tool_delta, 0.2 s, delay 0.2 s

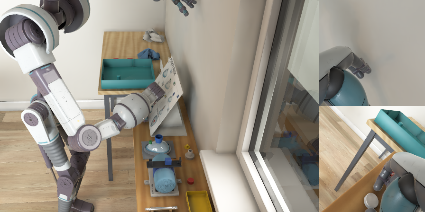R -57 1125 1627, 0 100 1, -42 0 91, 23, tips 24 28 133, 25 89 135, 9 54 93. L 154 494 1609, 79 57 -22, -29 4 -96, 119, tips 21 13 152, 30 -130 154, 6 -130 154. Camera 1131, 2 54 84, 100 -4 0

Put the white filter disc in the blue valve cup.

R500500502500500500497t500503500i500497500m499500500 L500500500
